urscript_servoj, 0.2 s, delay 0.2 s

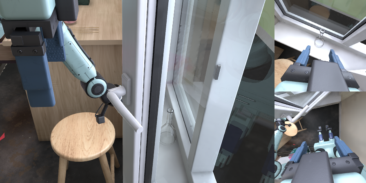R joints -51 26 0 59 -20 105 47, 292 54 1168, 0 0 -100, 0 -100 0, 94. L joints 31 37 1 100 -13 -20 -10, 476 441 747, 70 18 -69, 25 -97 0, 66. Torso joints 280. Camera 379 -266 1377, 8 79 -60, 100 -8 3
servoj([-0.8961, 0.4518, 0.0051, 1.0295, -0.3465, 1.8298, 0.8146]) # right
rq_move(0) # right
servoj([0.5391, 0.6498, 0.0154, 1.7528, -0.2342, -0.3413, -0.1736]) # left
rq_move(76) # left
set_torso([0.280])

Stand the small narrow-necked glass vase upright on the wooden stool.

servoj([-0.8957, 0.4526, 0.0050, 1.0284, -0.3461, 1.8306, 0.8143]) # right
servoj([0.5431, 0.7199, 0.0189, 1.6882, -0.2397, -0.3683, -0.1735]) # left
